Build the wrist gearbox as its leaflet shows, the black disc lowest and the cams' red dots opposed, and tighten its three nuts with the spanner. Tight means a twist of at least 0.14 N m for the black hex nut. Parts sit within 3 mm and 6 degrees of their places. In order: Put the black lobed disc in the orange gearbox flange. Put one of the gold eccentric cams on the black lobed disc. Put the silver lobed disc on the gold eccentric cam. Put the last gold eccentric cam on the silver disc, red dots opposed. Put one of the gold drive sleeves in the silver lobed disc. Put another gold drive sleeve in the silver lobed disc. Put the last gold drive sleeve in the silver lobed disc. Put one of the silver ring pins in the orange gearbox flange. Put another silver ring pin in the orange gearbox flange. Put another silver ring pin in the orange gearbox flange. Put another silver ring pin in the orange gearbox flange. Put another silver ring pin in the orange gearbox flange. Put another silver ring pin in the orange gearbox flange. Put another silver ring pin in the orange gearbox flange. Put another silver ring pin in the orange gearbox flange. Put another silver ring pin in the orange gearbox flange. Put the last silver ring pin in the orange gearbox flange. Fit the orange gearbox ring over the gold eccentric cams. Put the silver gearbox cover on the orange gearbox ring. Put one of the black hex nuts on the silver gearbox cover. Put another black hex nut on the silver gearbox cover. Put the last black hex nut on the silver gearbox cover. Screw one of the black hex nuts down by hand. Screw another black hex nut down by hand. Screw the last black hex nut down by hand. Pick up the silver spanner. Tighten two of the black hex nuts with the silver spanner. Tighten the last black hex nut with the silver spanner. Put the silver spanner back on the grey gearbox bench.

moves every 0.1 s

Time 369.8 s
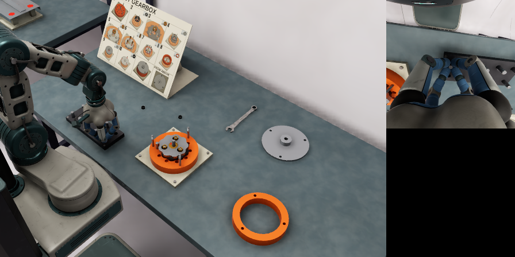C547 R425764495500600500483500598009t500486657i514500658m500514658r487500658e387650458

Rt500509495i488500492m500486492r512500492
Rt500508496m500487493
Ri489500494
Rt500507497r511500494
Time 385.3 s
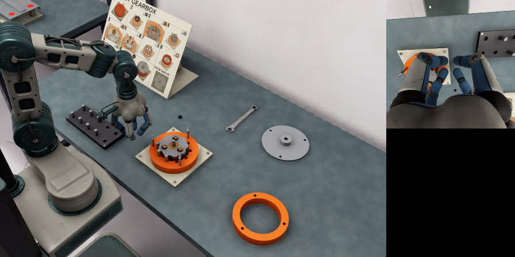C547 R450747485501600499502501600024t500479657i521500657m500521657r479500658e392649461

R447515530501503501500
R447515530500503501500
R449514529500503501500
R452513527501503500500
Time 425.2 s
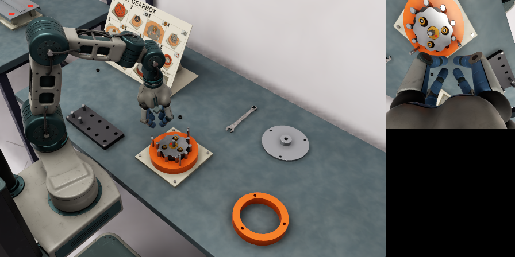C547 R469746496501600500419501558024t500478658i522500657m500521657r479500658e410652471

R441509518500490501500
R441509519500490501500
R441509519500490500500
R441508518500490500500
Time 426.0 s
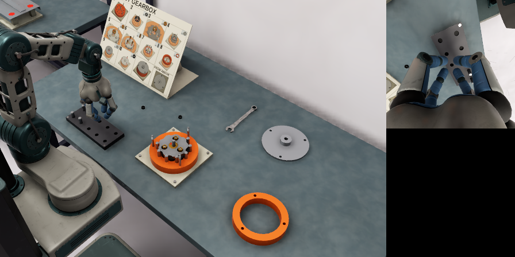C547 R419754512501600500405501532024t500478658i522500657m500521657r479500658e386650461

R447507517500491501500
R453507515500492500500
R465506511501494500500
R477503507501496501500
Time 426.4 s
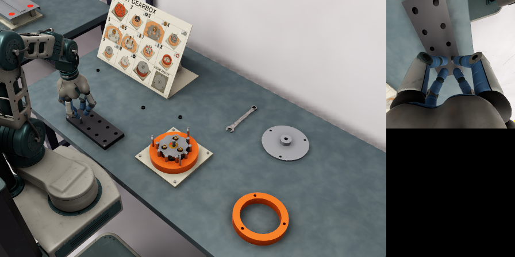C547 R401756518501600500403501523024t500478658i522500657m500521657r479500658e382650461

R490501503
hold
R500500500
hold
hold
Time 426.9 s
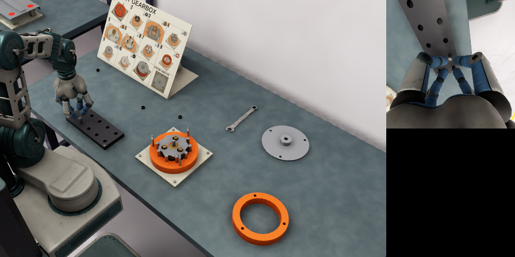C547 R399756518500600500402500522024t500478658i522500657m500521657r479500658e382650461

R502503499
R503508498
R503512498
R502513498
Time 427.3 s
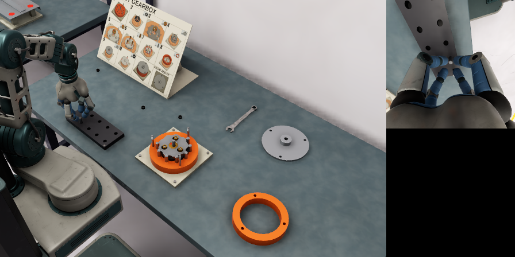C547 R400760518500600500402500522024t500478658i522500657m500521657r479500658e383650463

R501513499
R501512500t500502500i499500500m500499500r501500500
R500508500t500505500i495500500m500495500r505500500
Rt500505500
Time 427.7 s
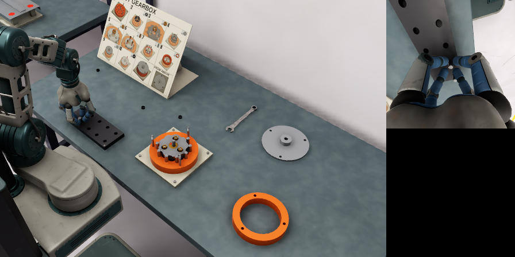C547 R400764518500600500402500522019t500481658i520500657m500519657r481500658e384651466

R500500499t500505500i495500500m500495500r505500500
Rt500505500i495500500m500495500r505500500
Rt500505500i495500500m500495500r505500500
Rt500506500i495500500m500495500r505500500
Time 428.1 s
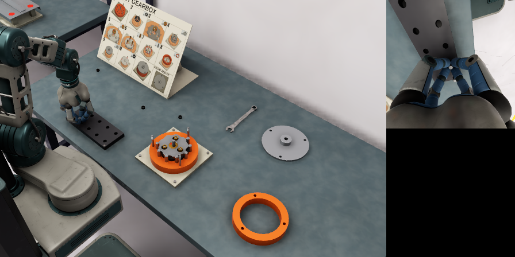C547 R400764518500600500402500522010t500486658i515500657m500515658r485500658e384651466

Rt500501500i498500500m500500499r501500500
Rt500504498i496500498m500495497r506500497
Rt500507496i491500495m500490494r510500494
Rt500509495i488500493m500486493r514500492
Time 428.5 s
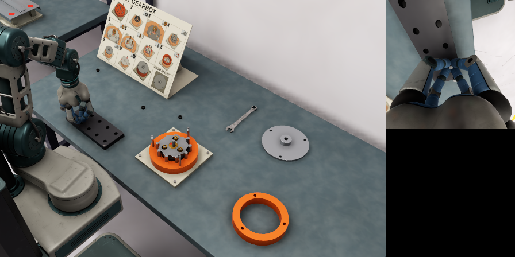C547 R400764518500600500402500522008t500488658i513500657m500514657r487500658e384651466

Rr513500493
Rm500488494
hold
hold
R500494500
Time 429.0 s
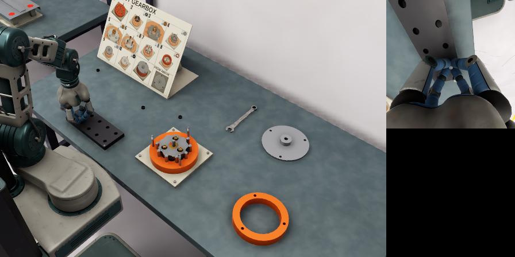C547 R400764517500600500402500522007t500488658i513500657m500514657r487500657e384651466

R500484500
R504476499
R509473498
R522478495500501500500
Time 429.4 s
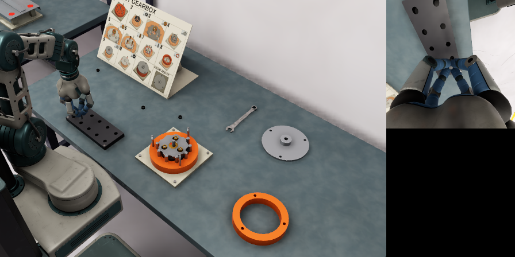C547 R403754517500600501402500522007t500488658i513500657m500514657r487500657e383650460

R538485490499502500500
R551489486499503500500
R559490485500503500500
R562489483500503500500
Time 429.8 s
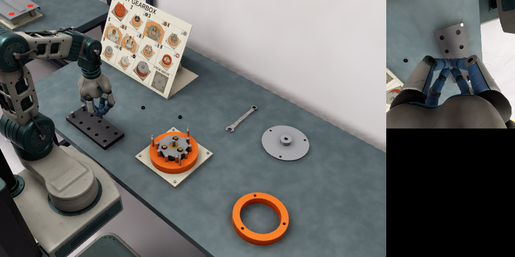C547 R425749511500600501403500526007t500488658i513500657m500514657r487500657e386649460

R563489483500503500500
R563489483499503500500
R563489483499503499500
R563489483500503499500
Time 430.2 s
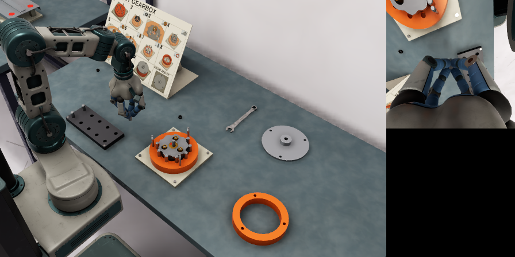C547 R451745504500600500405500530007t500488658i513500657m500514657r487500657e395649466

R562489483500503500500
R563489483500503500500
R563489484500503499500
R557491485500503499500
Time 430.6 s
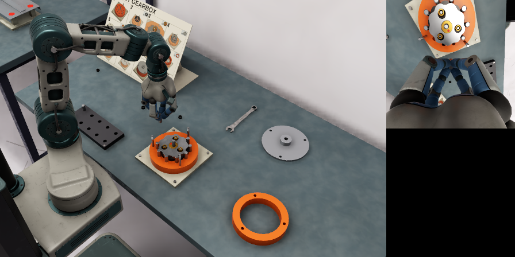C547 R478740496500600500406499534007t500488658i513500657m500514657r487500657e412650472

R549494486500503499500
R536504490e529508506
R522517494
R509524498500501499500
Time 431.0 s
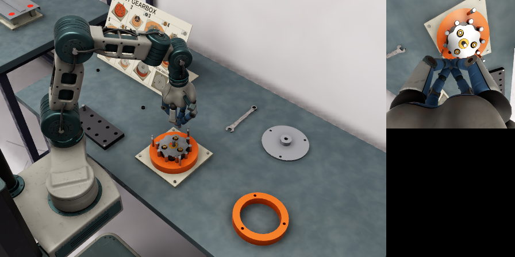C547 R491743492500600500407500536007t500488658i513500657m500514657r487500657e425653475

R503525499
R500517500
R499507500
hold
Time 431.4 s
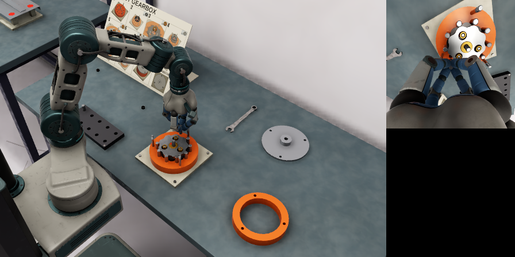C547 R492749492500600500407500537007t500488658i513500657m500514657r487500657e428654475

R500500500
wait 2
R500502501
R500505501
R500506501
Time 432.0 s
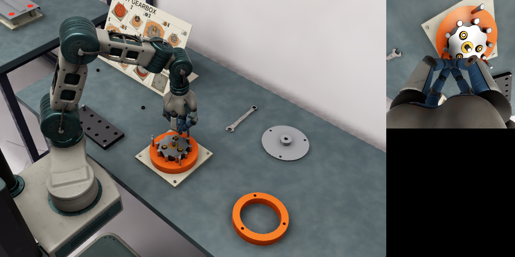C547 R492751493500600500407500537007t500488658i513500657m500514657r487500657e429654476

R500506500
R500506500
R500506500
R500506500
